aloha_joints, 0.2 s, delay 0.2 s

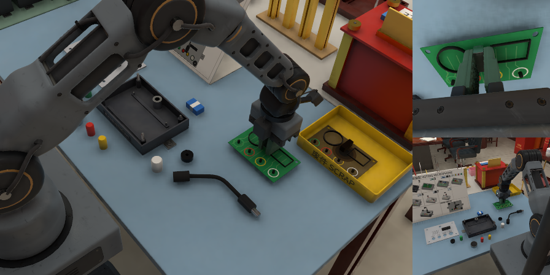R joints 11 49 90 0 41 -11, 559 -94 31, 0 0 -100, 1 -100 0, 11. Torso joints 505. Base. Camera 10 -482 787, 45 48 -75, 76 -65 4
[0.187, 0.852, 1.571, 0.000, 0.716, -0.194, 0.12, 0.505, 0.000, 0.000, 0.000]

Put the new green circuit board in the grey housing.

[0.172, 0.767, 1.616, 0.000, 0.755, -0.179, 0.00, 0.505, 0.000, 0.000, 0.000]
